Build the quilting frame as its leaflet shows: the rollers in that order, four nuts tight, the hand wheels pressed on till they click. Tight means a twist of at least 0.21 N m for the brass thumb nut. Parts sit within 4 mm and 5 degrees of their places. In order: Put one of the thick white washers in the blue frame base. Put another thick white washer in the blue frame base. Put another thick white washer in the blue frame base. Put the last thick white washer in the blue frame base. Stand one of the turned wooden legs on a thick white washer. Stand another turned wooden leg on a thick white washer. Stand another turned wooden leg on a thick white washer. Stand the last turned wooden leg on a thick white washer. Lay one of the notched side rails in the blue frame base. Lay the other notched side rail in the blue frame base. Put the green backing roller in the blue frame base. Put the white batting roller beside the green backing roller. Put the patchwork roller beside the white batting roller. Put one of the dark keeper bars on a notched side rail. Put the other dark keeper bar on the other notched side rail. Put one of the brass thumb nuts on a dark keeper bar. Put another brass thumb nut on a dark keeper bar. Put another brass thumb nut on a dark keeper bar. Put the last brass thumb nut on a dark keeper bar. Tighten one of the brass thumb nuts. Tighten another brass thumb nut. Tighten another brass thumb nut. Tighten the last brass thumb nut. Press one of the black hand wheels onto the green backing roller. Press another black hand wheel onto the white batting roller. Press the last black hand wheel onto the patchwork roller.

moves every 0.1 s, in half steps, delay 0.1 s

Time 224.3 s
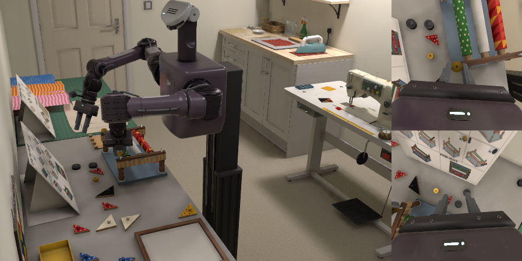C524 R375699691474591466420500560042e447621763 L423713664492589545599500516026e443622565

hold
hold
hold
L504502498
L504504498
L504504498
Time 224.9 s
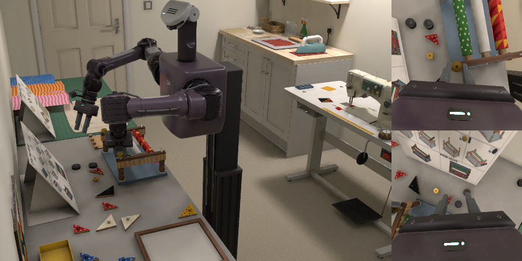C524 R375699691474591466420500560042e447621763 L423715664492589545599501516026e443622565

L504504498500500500517
hold
L504502498
hold
hold
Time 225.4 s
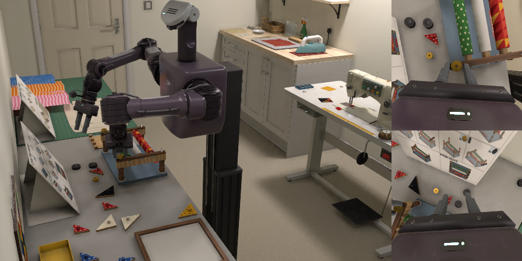C524 R375699691474591466420500560042e447621763 L424716664492589545599501516043e443623565

hold
L502498499
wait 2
L503486496
L505474488
L515474462498494501500e513476467
L524482435497488499500e522478449
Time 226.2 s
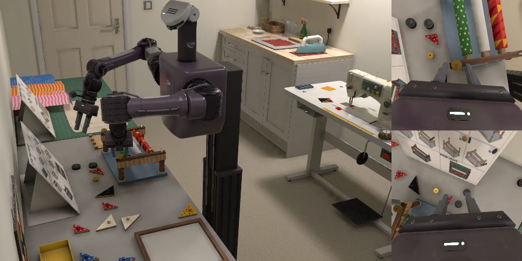C524 R375699691474591466420500560042e448621763 L424712662492589545599501517043e444620562

L532496415499484498500e534488428
L536506405500482500500
L537510402497478499500
L537512406497476499500
L537512406497474499500
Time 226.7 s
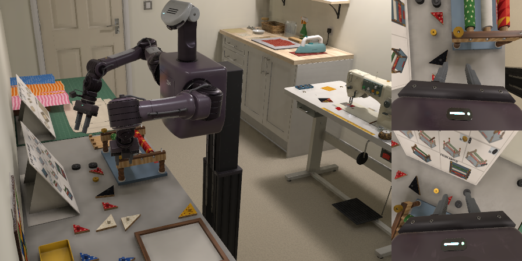C524 R375699691474591466420500560042e448621763 L433712637484590541594500535043e457618540

L537512406497472499500
L536510405496470497500e574496437
L536510405496470497500e581492442
L534510405497468499500e593504443
L533508408497466499500e612528443
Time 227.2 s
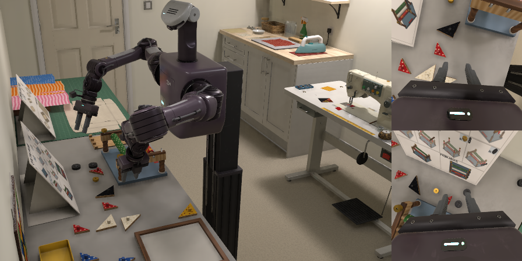C524 R375699691474591466420500560042e448622763 L442716611475591533580500560043e480618521

L535510407496466497500e628546448
L537514402496466497500e639536465
L537512402496464497500e640526481
L537510402498464496500e637514497
L537512402498464496500
